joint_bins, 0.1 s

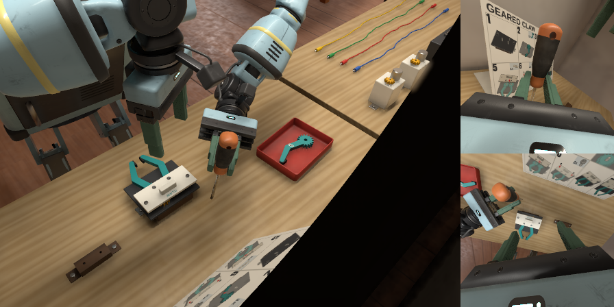R joints 133 3 -83 80 -75 100 45, 465 53 305, 0 0 -100, 57 -82 0, 78. L joints -47 126 35 131 -61 -48 -29, 487 137 183, 72 -69 -4, -68 -71 18, 26. Torso joints 402. Base. Camera 838 -115 688, -53 42 -74, 60 80 2

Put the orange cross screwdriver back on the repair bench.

127 136 129 138 128 128 129 186 130 126 128 130 141 125 127 0 128 128 128 128
